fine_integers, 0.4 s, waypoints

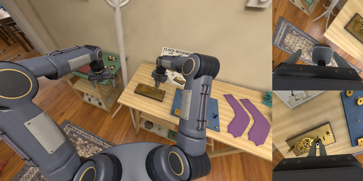R 581 -241 114, 0 0 -100, -74 -67 0, 10. L 496 142 250, 0 0 -100, 0 -100 0, 110. Base. Camera 50 -10 736, 62 -7 -78, -11 -99 0
58111,-24058,11442,-28689,12730,-18,992,49595,14208,24970,-31406,0,31,11000,0,0,0

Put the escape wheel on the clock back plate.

58063,-24116,10336,-28701,12738,43,0,49591,14199,24971,-31414,0,14,11000,-7,5,-1
